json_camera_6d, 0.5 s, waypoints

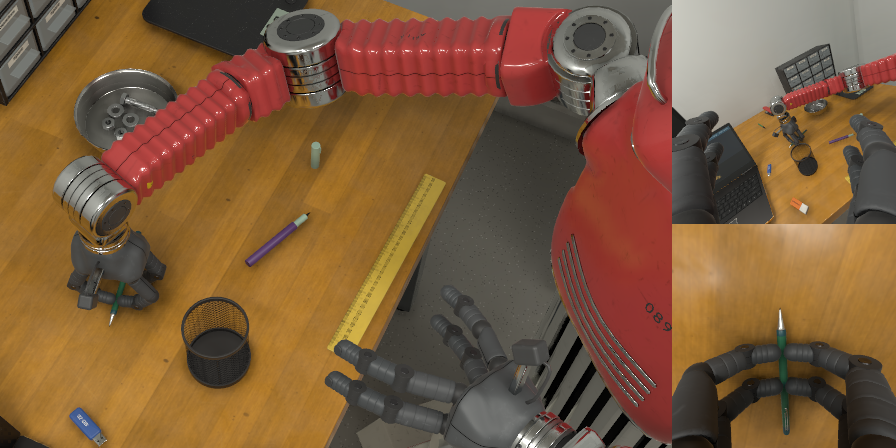R -287 90 1403, -5 51 86, -98 -18 5, 2, tips 18 -10 129, 18 8 130, -18 9 130, -18 -9 130. L 58 104 965, -71 -52 49, 67 -28 68, 126, tips 18 74 147, 18 -74 147, -18 -74 147, -18 74 147. Camera 1257, 4 -52 -86
{"right": {"position": [-0.287, 0.090, 1.403], "rotation": [-0.184, 0.838, -0.514, -0.982, -0.183, 0.053], "gripper": 0.002, "thumb": [0.018, -0.010, 0.129], "index": [0.018, 0.008, 0.130], "middle": [-0.018, 0.009, 0.130], "ring": [-0.018, -0.009, 0.130]}, "left": {"position": [0.058, 0.104, 0.965], "rotation": [0.218, -0.810, -0.544, 0.674, -0.278, 0.684], "gripper": 0.126, "thumb": [0.018, 0.074, 0.147], "index": [0.018, -0.074, 0.147], "middle": [-0.018, -0.074, 0.147], "ring": [-0.018, 0.074, 0.147]}}

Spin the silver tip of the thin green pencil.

{"right": {"position": [-0.275, 0.071, 1.356], "rotation": [-0.122, 0.810, -0.574, -0.989, -0.145, 0.006], "gripper": 0.000, "thumb": [0.018, 0.006, 0.118], "index": [0.018, -0.016, 0.111], "middle": [-0.018, -0.016, 0.111], "ring": [-0.018, 0.016, 0.110]}, "left": {"position": [0.030, 0.109, 1.003], "rotation": [0.039, -0.802, -0.596, 0.686, -0.412, 0.600], "gripper": 0.101, "thumb": [0.018, 0.058, 0.147], "index": [0.018, -0.056, 0.147], "middle": [-0.018, -0.056, 0.147], "ring": [-0.018, 0.056, 0.147]}}
